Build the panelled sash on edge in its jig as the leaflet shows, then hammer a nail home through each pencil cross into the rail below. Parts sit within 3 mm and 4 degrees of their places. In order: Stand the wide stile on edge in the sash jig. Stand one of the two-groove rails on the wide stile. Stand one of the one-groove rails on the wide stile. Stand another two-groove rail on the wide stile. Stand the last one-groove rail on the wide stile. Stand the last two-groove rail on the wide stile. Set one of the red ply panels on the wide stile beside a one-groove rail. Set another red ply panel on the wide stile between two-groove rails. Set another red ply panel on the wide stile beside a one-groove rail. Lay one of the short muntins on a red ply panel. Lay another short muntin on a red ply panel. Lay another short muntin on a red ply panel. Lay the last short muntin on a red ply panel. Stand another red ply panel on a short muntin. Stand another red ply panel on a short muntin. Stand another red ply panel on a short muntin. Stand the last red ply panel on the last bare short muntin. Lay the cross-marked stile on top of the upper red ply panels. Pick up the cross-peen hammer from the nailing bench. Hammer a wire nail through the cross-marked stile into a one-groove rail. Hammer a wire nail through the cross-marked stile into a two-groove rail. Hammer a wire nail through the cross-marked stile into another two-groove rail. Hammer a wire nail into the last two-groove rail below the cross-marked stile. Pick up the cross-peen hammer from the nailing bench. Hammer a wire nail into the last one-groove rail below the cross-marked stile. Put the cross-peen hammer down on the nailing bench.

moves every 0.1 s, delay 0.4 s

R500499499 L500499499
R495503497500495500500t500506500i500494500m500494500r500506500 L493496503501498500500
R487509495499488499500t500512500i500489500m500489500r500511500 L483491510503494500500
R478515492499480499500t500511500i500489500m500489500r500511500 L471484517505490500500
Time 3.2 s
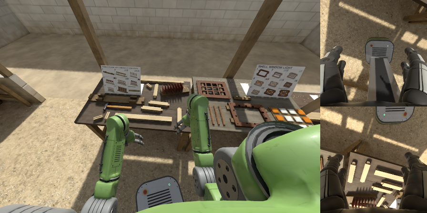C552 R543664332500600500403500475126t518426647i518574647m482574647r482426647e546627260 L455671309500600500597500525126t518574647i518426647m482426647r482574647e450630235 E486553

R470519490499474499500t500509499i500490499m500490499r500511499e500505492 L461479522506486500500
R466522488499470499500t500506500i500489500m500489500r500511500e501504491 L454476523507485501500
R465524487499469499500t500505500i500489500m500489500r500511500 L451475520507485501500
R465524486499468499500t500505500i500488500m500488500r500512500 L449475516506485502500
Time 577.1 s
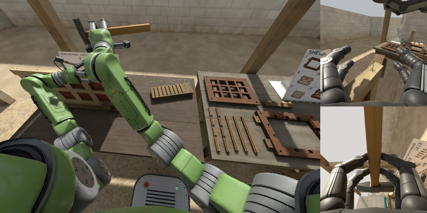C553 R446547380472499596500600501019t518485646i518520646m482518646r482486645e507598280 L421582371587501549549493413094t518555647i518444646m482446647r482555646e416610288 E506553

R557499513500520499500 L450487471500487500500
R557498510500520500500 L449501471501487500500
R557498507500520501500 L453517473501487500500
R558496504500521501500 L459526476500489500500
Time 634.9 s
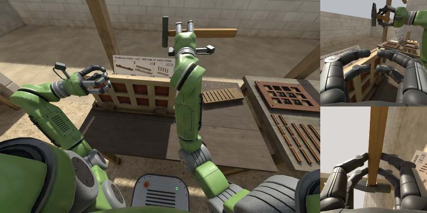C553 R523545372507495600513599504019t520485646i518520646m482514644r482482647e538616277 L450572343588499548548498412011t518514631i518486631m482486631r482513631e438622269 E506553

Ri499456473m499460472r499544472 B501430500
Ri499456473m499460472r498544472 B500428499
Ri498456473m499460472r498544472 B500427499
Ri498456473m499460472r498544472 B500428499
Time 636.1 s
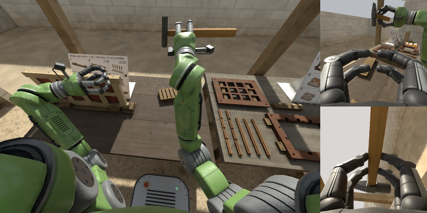C553 R522545372507495600512599504019t520485646i518520646m482514644r482482647e535616277 L449571343588500548548499412011t518514631i518486631m482486631r482514631e435622270 E506553

Ri498456473m498460472r498544472
Ri498456473m498460472r498543472
Ri498456473m498460472r498544472
Ri498456473m498460472r498544472
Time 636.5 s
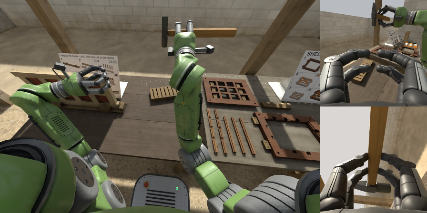C553 R522545372507495600512599504019t520485646i518520646m482514644r482482647e533616277 L449571343588500548548499412011t518514631i518486631m482486631r482514631e433622270 E506553

Ri498456473m498460472r498543472
Ri498456473m498460472r498543472
Ri498456473m498460472r498543472
Ri498456473m498460472r498543473
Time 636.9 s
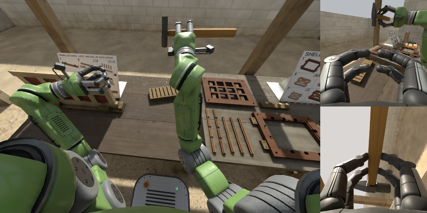C553 R523545372507495600513599504019t520485646i518520646m482514644r482482647e534615277 L449572343588499548548498412011t518514631i518486631m482486631r482514631e435622270 E506553

Ri498456473m498460472r498543473
Ri498456473m498460472r498543473
Ri498456473m498460472r498544473 L502499499
Ri498456473m498460472r498543473 L510504506499501495500
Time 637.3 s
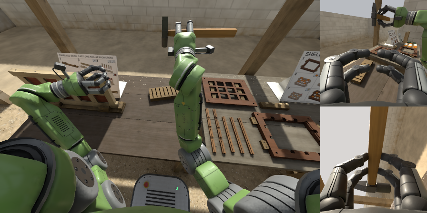C553 R522545372507495600512599504019t520485646i518520646m482514644r482482647e533616277 L449571343588500548548498412011t518514631i518486631m482486631r482514631e434622270 E506553

Ri498456473m498460472r498543473 L520511516497501489500
Ri498456473m498460472r498543473 L530519527495501486500
Ri498456473m498460472r498543473 L537524534495500487500
Ri498456473m498459472r498543473 L542528537495498490500
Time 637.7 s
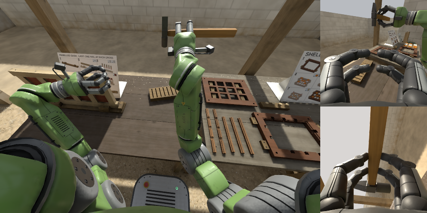C553 R522545372507495600512599504019t520485646i518520646m482514644r482482647e534616277 L450571343588499548548498412011t518514631i518486631m482486631r482514631e435622270 E506553

Ri498456473m498459472r498543473 L543530537495496493500
Ri498456473m498459471r498543472 L544530535495495496500
Ri498456473m498459471r498543472 L544531534495495497500
Ri498456473m498459471r498543472 L545532533496495499500
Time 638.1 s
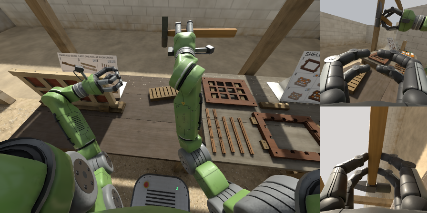C553 R522545372507495600512599504019t520485646i518520646m482514644r482482647e533615277 L462579356587487547545484412012t518514631i518486631m482486631r482514631e443627269 E506553

Ri498456473m498459471r498543472 L546532532497495501500
Ri498456473m498459471r498543472 L546532530497494503500
Ri498456473m498459471r498543472 L546532529498494504500
Ri498456473m498459471r498543473 L547532528498495505500
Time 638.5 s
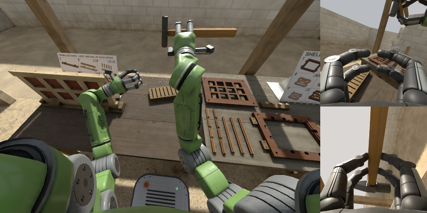C553 R522545372507495600512599504019t520485646i518520646m482514644r482482647e533615277 L480592371584485552548475416012t518514631i518486631m482486631r482514631e448630269 E506553

Ri498456473m498459471r498543473 L548532527499495506500
Ri498456473m498459471r498543473 L548533526499495506500
Ri498456473m498459471r498543473 L549533524500495507500
Ri498456473m498459471r498543473 L550533523501495508500
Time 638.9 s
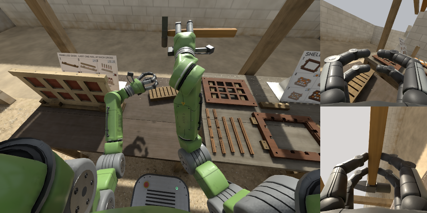C553 R522545372507495600512599504019t520485646i518520646m482514644r482482647e533615277 L498606384581490558554475420012t518514631i518486631m482486631r482514631e453631274 E506553

Ri498456473m498459471r498543473 L550532521501496509500
Ri498456473m498459471r498543473 L551532519502496510500
Ri498456473m498459471r498543473 L552532518503496511500
Ri498456473m498459471r498543473 L551533515503497511500
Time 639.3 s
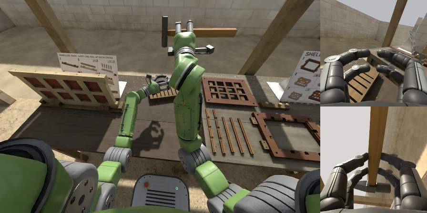C553 R522545372507495600512599504019t520485646i518520646m482514644r482482647e533615277 L518619395578497563561479423012t518514631i518486631m482486631r482514631e459631281 E506553

Ri498456473m498459471r498543473 L548531513504497511500
Ri498456473m498459471r498543473 L536529508503498509500
Ri498456473m498459471r498543473 L521526504502498506500
Ri498456473m498459471r498543473 L509517501
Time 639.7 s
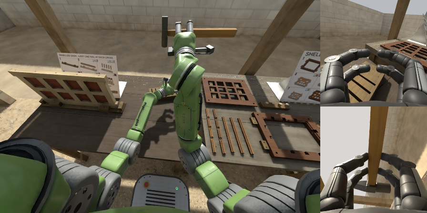C553 R522545372507495600512599504019t520485646i518520646m482514644r482482647e533615277 L539633404575505566566491426012t518514631i518486631m482486631r482514631e468628290 E506553

Ri498456473m498459471r498543473
Ri498456473m498459471r498543473 L500499499
Ri498456473m498459471r498543473
Ri498456473m498459471r498543473
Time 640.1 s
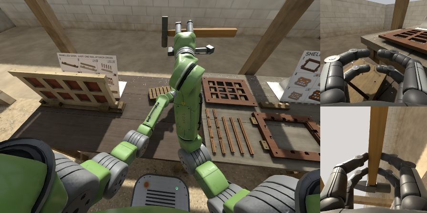C553 R522545372507495600512599504019t520485646i518520646m482514644r482482647e533615277 L551646407572510568569500427012t518514631i518486631m482486631r482514631e474627294 E506553

Ri498456473m498459471r498543473
Ri498456473m498459471r498543473
Ri498456473m498459471r498543473 L499499499
Ri498456473m498459471r497543473
Ri498456473m498459471r497543473
Ri498456473m498459471r497543473
Ri497456473m498459471r497543473
Ri497456473m498459471r497543473 L502500500
Ri497456473m498459471r497543473 L506504502500501500500
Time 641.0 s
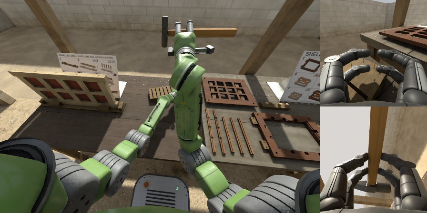C553 R522545372507495600512599504019t520485646i518520646m482514644r482482647e533615277 L552646407572511569569500428012t518514631i518486631m482486631r482514631e475627295 E506553

Ri497456473m498459470r497543473 L509507504
Ri497456473m498459470r497543473 L508507504
Ri497456473m498459470r497543473 L506505504
Ri497456473m498459471r497543473 L505503503501500501500
Ri497456473m498459470r497543473 L505502503
Ri497456473m498459470r497543473
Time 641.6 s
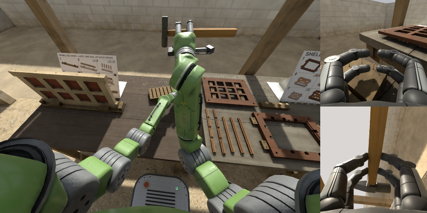C553 R522545372507495600512599504019t520485646i518520646m482514644r482482647e533615277 L554649409573510568568500427012t518514631i518486631m482486631r482514631e477626298 E506553

Ri497456473m498459470r497543473
Ri497456473m498459470r497543473
Ri497456473m498459470r497543473
Ri497456473m498459470r497543473 Lt500494500i500505500m500505500r500496500
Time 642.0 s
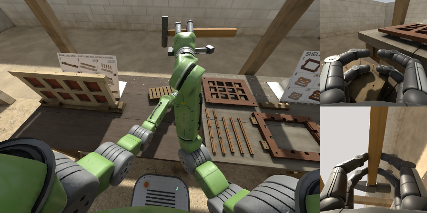C553 R522545372507495600512599504019t520485646i518520646m482514644r482482647e533615277 L557650411573510568568502427012t518514631i518486631m482486631r482514631e478624300 E506553

Ri497456473m497459470r497543473 Lr500495500
Ri497456473m497459470r497543473 Lt500494500i500505500m500505500r500495500
Ri497456473m497459470r497543473 Lt500496500i500505500m500505500r500495500
Ri497456473m497459470r497543473 Lt500496500i500505500m500505500r500495500
Rt500532481i497456473m497459470r497543473 Lt500500499i500502499m500502499r500498499
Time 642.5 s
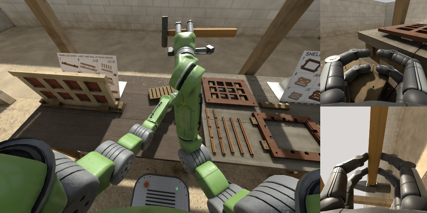C553 R522545372507495600512599504019t520485646i518520646m482514644r482482647e533615277 L557650411573511568568501427004t518509631i518489631m482489631r482511631e478624300 E506553

Ri497456473m497459470r497543473 Lt500498497i500505496m500504497r500496497
Ri497456473m497459470r497543473 Li500505496m500505496r500496496
Ri497456473m497459470r497543473 Lt500497498i500505497m500505497r500495497
Ri497456473m497459470r497543473
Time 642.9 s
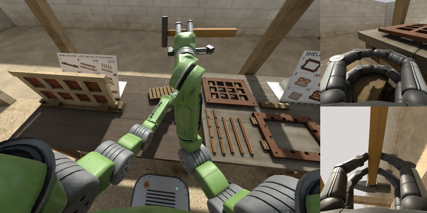C553 R522545372507495600512599504019t520485646i518520646m482514644r482482647e533615277 L556650411573511568568501427000t518506631i518493632m482493631r482507631e478624300 E506553

Ri497456473m497459470r497543473 Li500505498r500496499
Ri497456473m497459470r497543473
Ri497456473m497459470r497543473 L500498498
Ri497456473m497459470r497543473 L500496498
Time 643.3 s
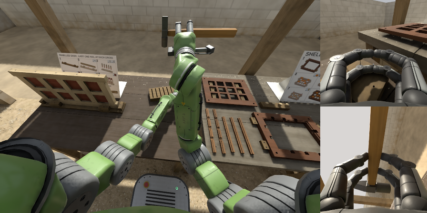C553 R522545372507495600512599504019t520485646i518520646m482514644r482482647e533615277 L556650411573511568568501427000t518506630i518494630m482494629r482505629e478624300 E506553

Ri497456473m497459470r497543473 L500494498
Ri497456473m497459470r497543473 L500491499
Ri497456473m497459470r497543473 L500489499
Ri497456473m497459470r497543473 L500486499
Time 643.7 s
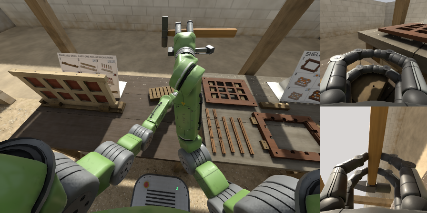C553 R522545372507495600512599504019t520485646i518520646m482514644r482482647e533615277 L556650410573511568568501427000t518506630i518494630m482494630r482505629e478625300 E506553

Ri497456473m497459470r497543473 L500484499
Ri497456473m497459470r497543473 L500485499
Ri497456473m497459470r497543473 L500490499
Ri497456473m497459470r497543473
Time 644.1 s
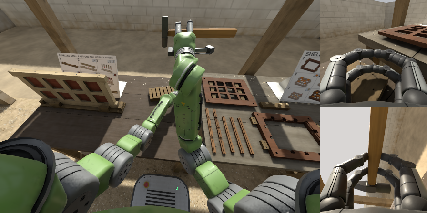C553 R522545372507495600512599504019t520485646i518520646m482514644r482482647e533615277 L556646411573511568568501427000t518506630i518494630m482494630r482505629e478624299 E506553

Ri497456473m497459470r497543473
Ri497456473m497459470r497543473
Ri497456473m497459470r497543473 Lt500498502i500502501m500503499r500498499
Ri497456473m497459470r497543473 Li500497502
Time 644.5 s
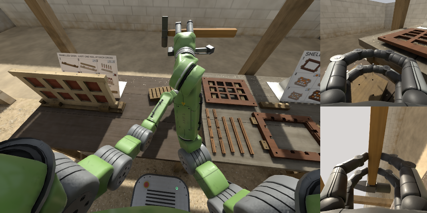C553 R522545372507495600512599504019t520485646i518520646m482514644r482482647e533615277 L557643411573511568568501427000t518506630i518494630m482494630r482505629e478623299 E506553

Ri497456473m497459470r497543473 Lt500506504i500497502
Ri497456473m497459470r497543473 Lt500506504i500497502
Ri497456473m497459470r497543473 Lt500506504i500497502
Ri497456473m497459470r497543473 Lt500506504i500497502
Ri497456473m497459470r497543473 Lt500506503i500497502m500501499r500499499
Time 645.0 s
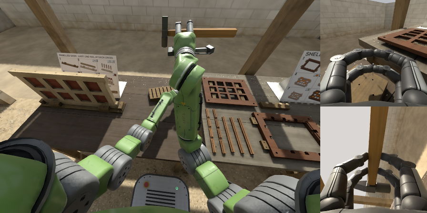C553 R522545372507495600512599504019t520485646i518520646m482514644r482482647e533615277 L557643411573511568568501427000t518506632i518492632m482494630r482505630e478623299 E506553

Ri497456474m497459470r497543474 Lt500507503i500496502
Ri497456474m497459470r497543474 Lt500506502
Ri497456474m497459470r497543474
Ri497456474m497459470r497543474
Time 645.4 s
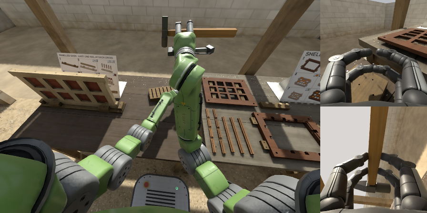C553 R522545372507495600512599504019t520485646i518520646m482514644r482482647e533615277 L557643411573511568568501427009t518514638i518489634m482494630r482505630e478623299 E506553

Ri497456474m497459470r497543474
Ri497456474m497459470r497543474
R500502499i497456474m497459470r497543474 L498493498500500499500
R500509499500500501500i497456474m497459470r497543474 L494481499500501498500
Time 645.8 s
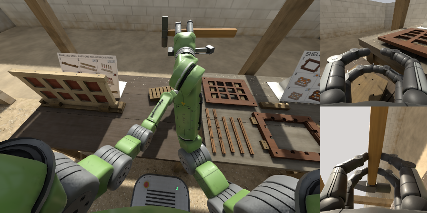C553 R522545372507495600512599504019t520485646i518520646m482514644r482482647e533615277 L557643411573511568568501427020t518521640i518485636m482494630r482505629e478623299 E506553

R500513500i497456474m497459470r497543474 L489467499500503496500
R500508499i497456474m497459470r497543474 L481456498500505493500
Ri497456474m497459470r497543474 L474449496501506491500
Ri497456474m497459470r497543474 L470447493501507491500
Ri497456474m497459470r497543474 L469447490501507491500
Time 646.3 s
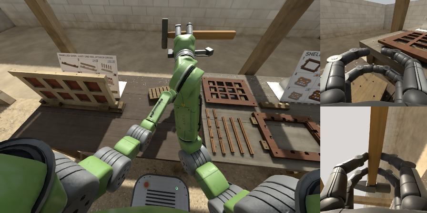C553 R522548372507496600512599504019t520485646i518520646m482514644r482482647e534618275 L554636411574509567567499426020t518521640i518485636m482494630r482505629e476622299 E506553

Ri497456474m497459470r497543474 L468449486502508493500
Ri497456474m497459470r497543474 L467450483502508494500
Ri497456474m497459470r497543474 L466451479502508496500
Ri497456474m497459470r497543474 L466454476502507497500
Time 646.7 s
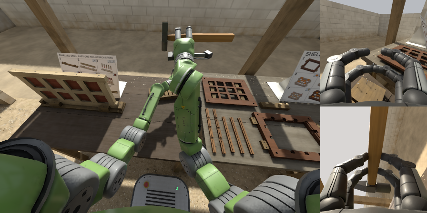C553 R523549372507496600512599504019t520485646i518520646m482514644r482482647e534618275 L543615408580499560560492420020t518521640i518485636m482494630r482505629e469622297 E506553

Ri497456474m497459470r497543474 L465455473503507499500
Ri497456474m497459470r497543474 L465458469502507500500
Ri497456474m497459470r497543474 L465460466502507502500
Ri497456474m497459470r497543474 L466464464502506504500
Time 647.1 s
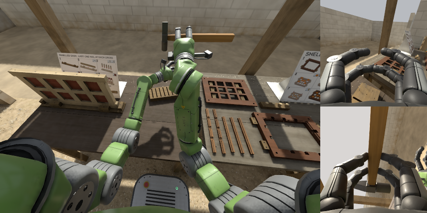C553 R523549372507496600512599504019t520485646i518520646m482514644r482482647e534618275 L530596400585493552551491415020t518521640i518485636m482494630r482505629e462621294 E506553

R500499498i497456474m497459470r497543474 L467467463502505505500
Ri497456474m497459470r497543474 L471473465502504506500
Ri497456474m497459470r497543474 L477480471502502505500
Ri497456474m497459470r497543474 L485487480501502504500
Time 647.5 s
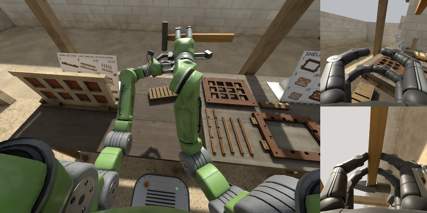C553 R523549373507496600512599504019t520485646i518520646m482514644r482482647e534618275 L516580387589494545545494411020t518521640i518485636m482494630r482505629e456620291 E506553

Ri497456474m497459470r497543474 L493494490
Ri497456474m497459470r497543474
Ri497456474m497459470r497543474
Ri497456474m497459470r497543474
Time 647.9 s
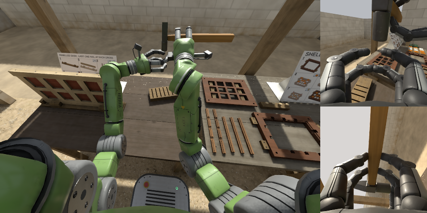C553 R522549373507495600512599504019t520485646i518520646m482514644r482482647e535618275 L506572376591499542542499409020t518521640i518485636m482494630r482505629e452618287 E506553

Ri497456474m497459470r497543474 B500501500
Ri497456474m497459470r497543474 B500505500
Ri497456474m497459470r497543474 B499512500
Ri497456474m497459470r497543474 B499519500
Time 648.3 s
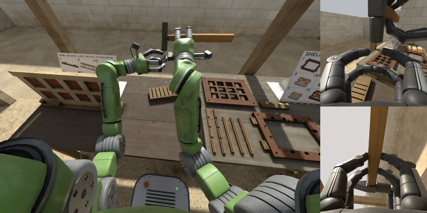C553 R522549373507496600512599503019t520485646i518520646m482514644r482482647e534618275 L505571375591500541541499409020t518521640i518485636m482494630r482505629e451618287 E506553

Ri497456474m497459470r497543474 B498526500
R496498499i497456474m497459469r497543474 L496499498 B498533501
Ri497456474m497459469r497543474 B497540501
Ri497456474m497459470r497543474 B497545500
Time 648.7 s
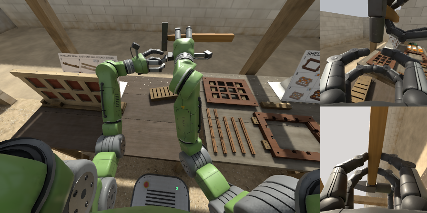C553 R522549372507496600512599504019t520485646i518520646m482514644r482482647e533618275 L505571375591500541541499409020t518521640i518485636m482494630r482505629e450618288 E506553

Ri497456474m497459470r497543474 B496551500
Ri497456474m497459470r497543474 L499499499 B496556501
Ri497456474m497459470r497543474 B496560501
Ri497456474m497459470r497543474 B496563500
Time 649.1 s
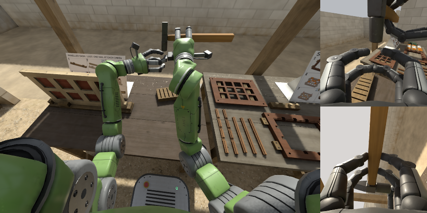C553 R522549373507496600512599504019t520485646i518520646m482514644r482482647e534618275 L505571375591500541541499409020t518521640i518485636m482494630r482505629e451618287 E506553

Ri497456474m497459470r497543474 B496567500
Ri497456474m497459470r497543474 B495569501
Ri497456474m497459470r497543474 B495571501
Ri497456474m497459470r497543474 B495571501
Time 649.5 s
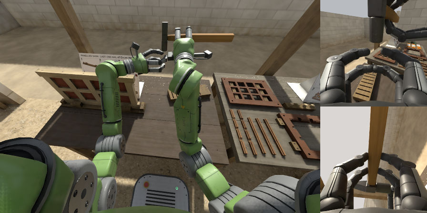C553 R522549373507496600512599504019t520485646i518520646m482514644r482482647e534618275 L505571375591500541541499409020t518521640i518485636m482494630r482505629e451618288 E506553

Ri497456474m497459470r497543474 B495571501
Ri497456474m497459470r497543474 B495570501
Ri497456474m497459470r497543474 B495569500
Ri497456474m497459470r497543474 B496566500
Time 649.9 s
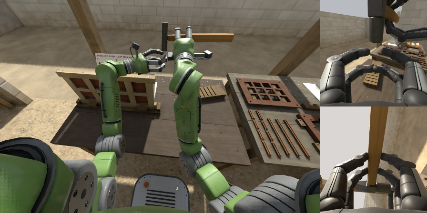C553 R522549373507496600512599504019t520485646i518520646m482514644r482482647e534618275 L505571375591500541541499409020t518521640i518485636m482494630r482505629e451618288 E506553

Ri497456474m497459470r497543474 B496563501
Ri497456474m497459470r497543474 B496559501
Ri497456474m497459470r497543474 B496556501
Ri497456474m497459470r497543474 B497551500
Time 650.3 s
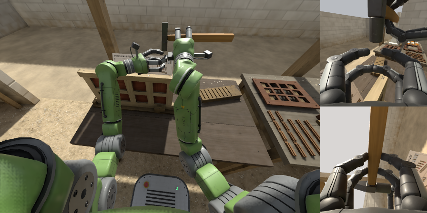C553 R522549373507496600512599504019t520485646i518520646m482514644r482482647e538618275 L505571375591500541541499409020t518521640i518485636m482494630r482505629e455618287 E506553

Ri497456474m497459470r497543474 B497545500
Ri497456474m497459470r497543474 B497539500
Ri497456474m497459470r497543474 B497533501
Ri497456474m497459470r497543474 B498526500
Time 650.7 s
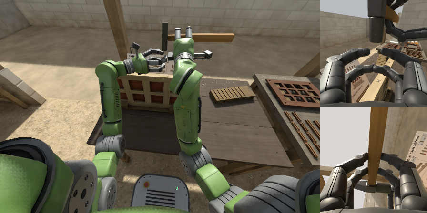C553 R523549373507496600512599504019t520485646i518520646m482514644r482482647e535618275 L505571375591500541541499409020t518521640i518485636m482494630r482505629e452618288 E506553

Ri497456474m497459470r497543474 B499518500
Ri497456474m497459470r497543474 B500511500
Ri497456474m497459470r497543474
Ri497456474m497459470r497543474
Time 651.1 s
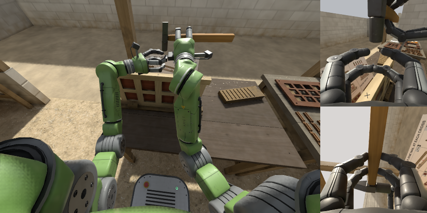C553 R523549373507496600512599504019t520485646i518520646m482514644r482482647e535618275 L506571375591500541541499409020t518521640i518485636m482494630r482505629e452618288 E506553

Ri497456474m497459470r497543474
Ri497456474m497459470r497543474
Ri497456474m497459469r497543474
Ri497456474m497459469r497543474
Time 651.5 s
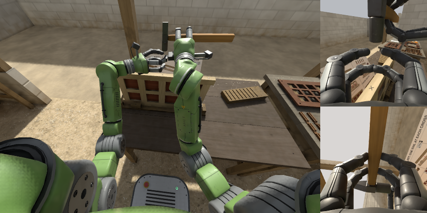C553 R523549373507496600512599503019t520485646i518520646m482514644r482482647e535618275 L506571375591500541541499409020t518521640i518485636m482494630r482505629e452618287 E506553

Ri497456474m497459469r497543474
Ri497456474m497459470r497543474
Ri497456474m497459470r497543474
Ri497456474m497459470r497543474
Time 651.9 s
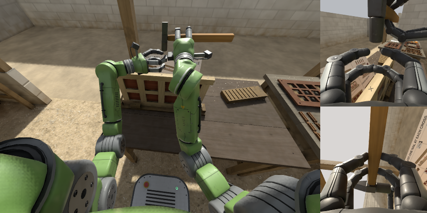C553 R522549373507496600512599504019t520485646i518520646m482514644r482482647e535618275 L505571375591500541541499409020t518521640i518485636m482494630r482505629e451618288 E506553

Ri497456474m497459470r497543474
Ri497456474m497459470r497543474 L499506498
Ri497456474m497459470r497543475 L497516498
Ri497456474m497459470r497543475 L496523498
Ri497456474m497459470r497543474 L496522499501501500500
